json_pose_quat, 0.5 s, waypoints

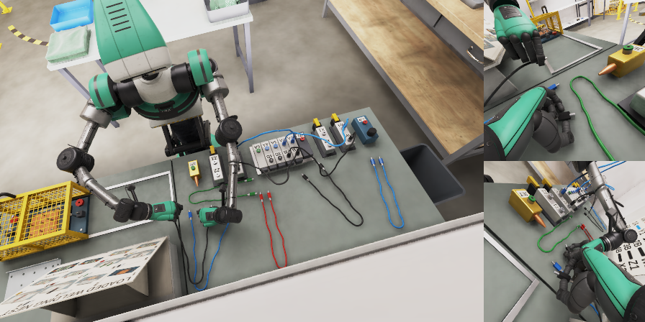R 572 -65 65, 13 1 -99, -13 99 -1, 1, tips 18 35 106, 19 57 107, 7 45 63, -10 43 56, -22 42 51. L 573 77 -3, -34 4 -94, 13 99 0, 11, tips 17 -29 106, 18 -65 107, 7 -44 74, -10 -40 66, -21 -39 60. Base. Camera 888 234 992, -46 3 -89, 25 96 -9
{"right": {"position": [0.572, -0.065, 0.065], "rotation": [0.067, -0.066, 0.996, 0.001], "gripper": 0.001, "thumb": [0.018, 0.035, 0.106], "index": [0.019, 0.057, 0.107], "middle": [0.007, 0.045, 0.063], "ring": [-0.010, 0.043, 0.056], "little": [-0.022, 0.042, 0.051]}, "left": {"position": [0.573, 0.077, -0.003], "rotation": [0.174, -0.063, -0.983, -0.009], "gripper": 0.011, "thumb": [0.017, -0.029, 0.106], "index": [0.018, -0.065, 0.107], "middle": [0.007, -0.044, 0.074], "ring": [-0.010, -0.040, 0.066], "little": [-0.021, -0.039, 0.060]}, "base": [0.000, 0.000, 0.000]}

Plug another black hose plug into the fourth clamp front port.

{"right": {"gripper": 0.000, "thumb": [0.020, 0.050, 0.098], "index": [0.022, 0.043, 0.099], "ring": [-0.011, 0.043, 0.056], "little": [-0.021, 0.042, 0.051]}, "left": {"gripper": 0.010, "thumb": [0.017, -0.030, 0.106], "index": [0.018, -0.064, 0.107]}}
